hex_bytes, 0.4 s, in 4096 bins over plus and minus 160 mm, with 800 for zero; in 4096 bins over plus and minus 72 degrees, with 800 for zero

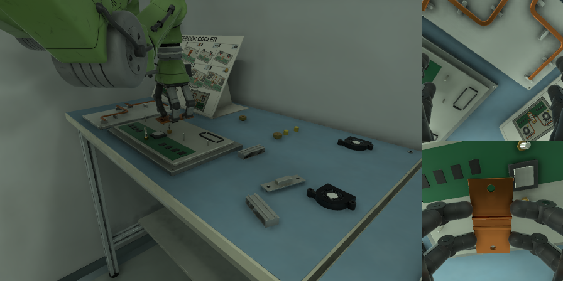R -98 217 669, 1 100 -2, -53 2 85, 34, tips 18 -26 130, 18 24 130, -18 24 130, -18 -25 130. L -256 153 923, 0 100 0, 22 0 97, 126, tips 18 74 147, 18 -74 147, -18 -74 147, -18 74 147. Base. Camera 283, 0 39 92, 100 1 0

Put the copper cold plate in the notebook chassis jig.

9769CB8847F880472AD98800800800800800800800800800800800800800800800800800800000800800800800800800800800800800800800800800800
